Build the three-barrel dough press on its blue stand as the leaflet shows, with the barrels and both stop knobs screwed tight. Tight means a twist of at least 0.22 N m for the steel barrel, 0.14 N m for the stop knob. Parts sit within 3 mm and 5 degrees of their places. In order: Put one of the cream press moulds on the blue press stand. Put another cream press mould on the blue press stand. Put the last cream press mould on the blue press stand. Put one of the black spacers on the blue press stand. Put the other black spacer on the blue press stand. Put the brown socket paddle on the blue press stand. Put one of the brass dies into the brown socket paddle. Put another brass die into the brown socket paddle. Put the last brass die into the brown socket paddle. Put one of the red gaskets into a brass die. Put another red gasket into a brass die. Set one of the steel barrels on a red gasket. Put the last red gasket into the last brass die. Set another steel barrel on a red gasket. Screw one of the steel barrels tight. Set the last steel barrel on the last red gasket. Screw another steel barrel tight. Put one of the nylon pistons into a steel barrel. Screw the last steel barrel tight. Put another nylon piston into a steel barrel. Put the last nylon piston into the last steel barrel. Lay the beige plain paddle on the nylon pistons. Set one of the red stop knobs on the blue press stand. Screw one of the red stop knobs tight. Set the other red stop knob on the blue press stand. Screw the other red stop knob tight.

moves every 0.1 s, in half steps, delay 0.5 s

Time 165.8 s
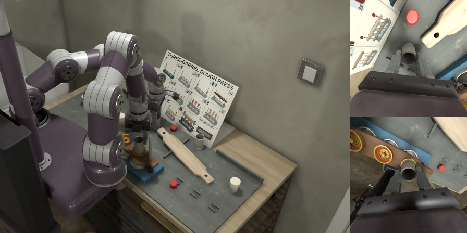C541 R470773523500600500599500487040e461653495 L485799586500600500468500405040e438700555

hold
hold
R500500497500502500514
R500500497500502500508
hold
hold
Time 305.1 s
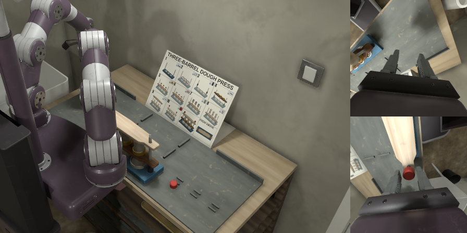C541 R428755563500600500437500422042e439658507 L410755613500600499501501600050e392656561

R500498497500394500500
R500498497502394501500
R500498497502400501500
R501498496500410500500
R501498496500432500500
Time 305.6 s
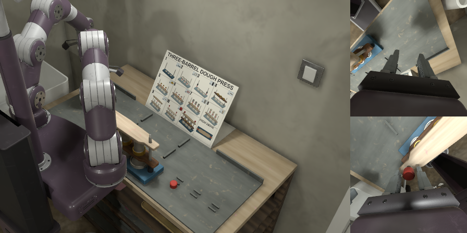C541 R428755563500600500541499409042e439658507 L410755613500600499501501600050e392656561

R500498497502458501500
R500498497502480501500
hold
hold
R501498498500500500483
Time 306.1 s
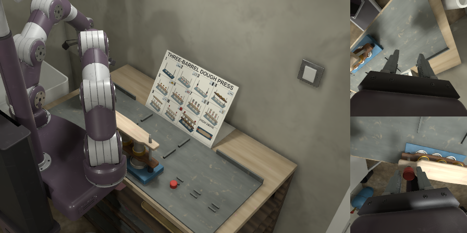C541 R428755562500600500597500477042e439658506 L410755613500600499501501600050e392656561

hold
hold
hold
R500500497501502498500
R500500497501512498500
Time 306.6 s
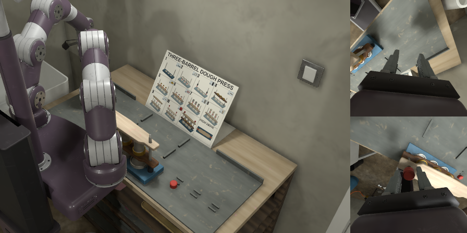C541 R428755562500600500600500490042e439658506 L410755613500600499501501600050e392656561

R500500497500526500500
R500500497500548500500
R500500497500570500500
R500500497500586500500
R500500497500596500500
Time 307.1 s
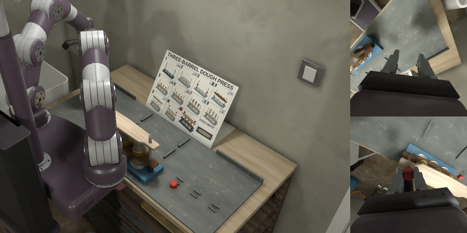C541 R428755563500600500599500487029e439658506 L410755613500600499501501600050e392656561

R500500497500600500500
R500500497500600500500
R500500497500600500500
R500500497500602500500
R500500497500602500500
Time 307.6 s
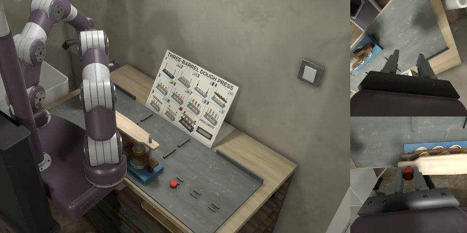C541 R428755563500600500575500434029e439658506 L410755613500600499501501600050e392656561

R500500497500600500500
R500500497500600500500
R500500497500600500500
R500500497500600500500
R500500497500602500500
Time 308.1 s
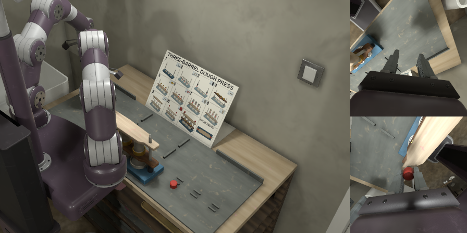C541 R428755562500600500490500401029e439658506 L410755613500600499501501600050e392656561

R500500497500602500500
R500500497500600500500
R500500497502600501500
R500500497502600501500
R500500497500600500500
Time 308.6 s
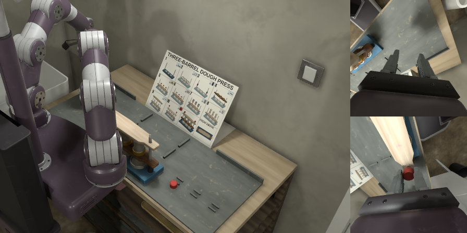C541 R428755562501600500413500450029e439658506 L410755613500600499501501600050e392656561

R500500497500602500500
R500500497500602500500
R500500497500600500500
R500500497500600500500
R500500497500600500500
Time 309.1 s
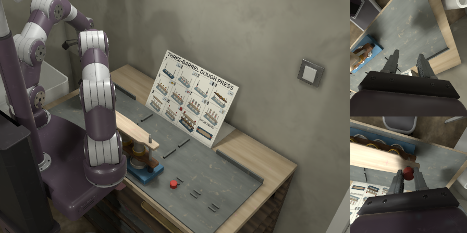C541 R428756562500600500409500542029e439658506 L410755613500600499501501600050e392656561

R500500497500602500500
R500500497500602500500
R500500497500600500500
R500500497500598500500
R500500497500592500500
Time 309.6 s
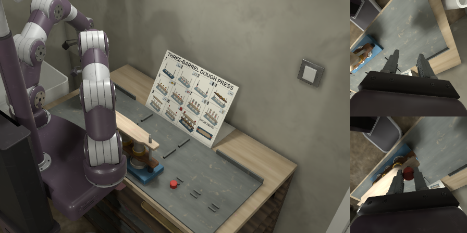C541 R428756562500600500491500600029e439659507 L410755613500600499501501600050e392656561

R500500497500580500500
R500500497500556500500
R500500497500536500500
R500500497500518500500
hold
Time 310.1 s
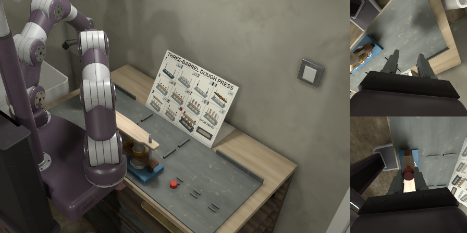C541 R428756563500600500569500573029e439658507 L410755613500600499501501600050e392656561

hold
R500500497500500500514
R500500497500500500513
hold
hold
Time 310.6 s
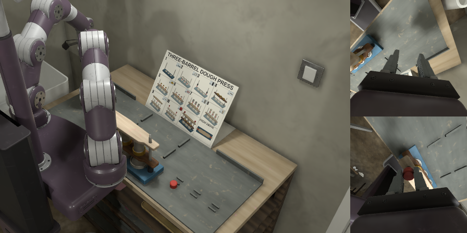C541 R428756563500600500591500541029e439658506 L410755613500600499501501600050e392656561

R500498497500496500500
R501498496500484500500
R501498496500468500500
R500498497500444500500
R500498497502420501500
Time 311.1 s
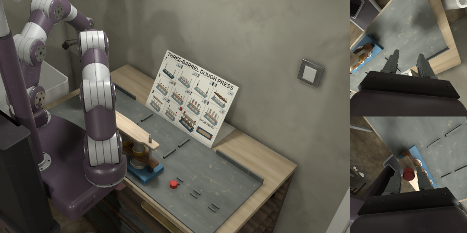C541 R428756563500600500591500541042e439659507 L410756613500600499501501600050e392656561

R500498497502404501500
R501498498500396500500
R501498498500394500500
R500498497500394500500
R501498496500396500500
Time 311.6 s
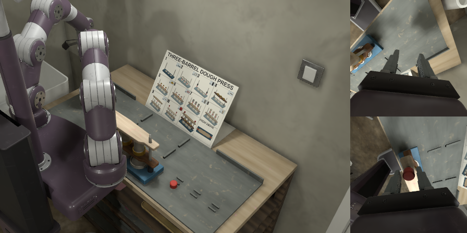C541 R428756562500600500567500574042e439659507 L410755613500600499501501600050e392656561

R501498496500396500500
R500498497500394500500
R500498497500394500500
R500498497500394500500
R500500497500394500500
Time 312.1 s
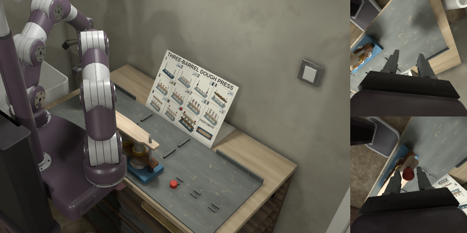C541 R428756563500600500484500599042e439659507 L410755613500600499501501600050e392656561

R500500497500394500500
R500498497500394500500
R500498497500394500500
R500498497500396500500
R501498496500396500500
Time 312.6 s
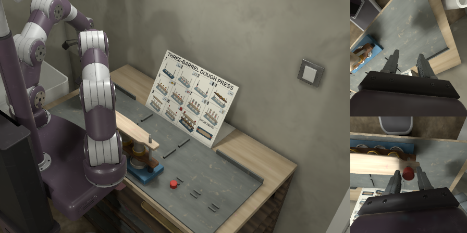C541 R428756563500600500408500540042e439659507 L410755613500600499501501600050e392656561

R501498496500394500500
R500498497500394500500
R500498497500394500500
R501498498500394500500
R503498497500394500500
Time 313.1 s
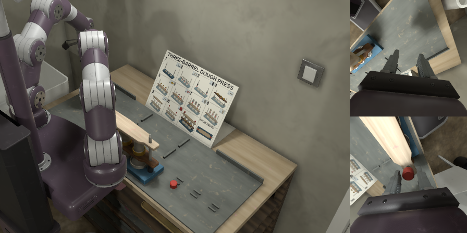C541 R428756563500600500417500445042e439659507 L410755613500600499501501600050e392656561

R500498497500394500500
R500498497502394501500
R500498497502396501500
R501498496500396500500
R501498496500400500500
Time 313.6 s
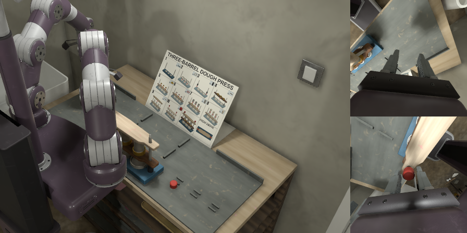C541 R428756563500600500502500400042e439659507 L410755613500600499501501600050e392656561

R500498497502410501500
R500498497502432501500
R500498497501456498500
R500498497501480498500
R500498497500494500500
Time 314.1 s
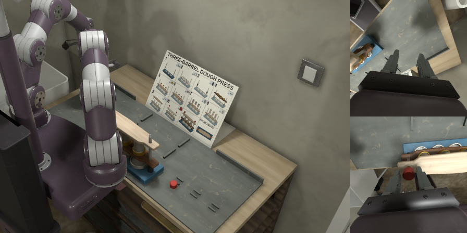C541 R428756562500600500589500455042e439659507 L410755613500600499501501600050e392656561

hold
R500498497500502500483
hold
hold
R500498497
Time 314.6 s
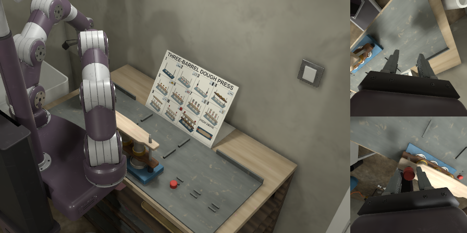C541 R428756562500600500600500491042e439658506 L410755613500600499501501600050e392656561

hold
R500498497502510501500
R500498497502524501500
R500498497500544500500
R500498497500562500500
R500500497500578500500
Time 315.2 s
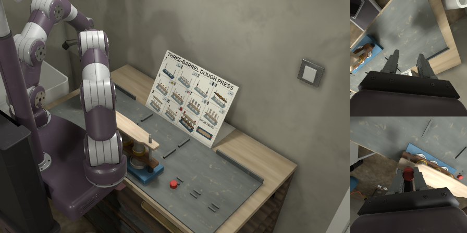C541 R428756562500600500599500490029e439658506 L410755613500600499501501600050e392656561

R500500497500590500500
R500500497500596500500
R500500497500596500500
R500500497500596500500
R500500497500596500500
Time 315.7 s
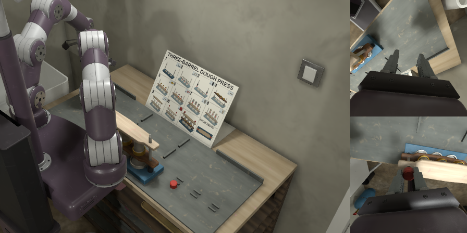C541 R428756562500600500588500453029e439658506 L410755613500600499501501600050e392656561

R500498497500596500500
R500498497500596500500
R500498497500594500500
R500498497500594500500
R500498497500596500500
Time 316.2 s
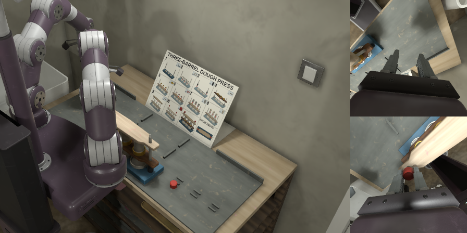C541 R428756562500600500518500402029e439659507 L410755613500600499501501600050e392656561

R500498497500598500500
R501498496500598500500
R501498496500598500500
R501498496500598500500
R500500497503598500500
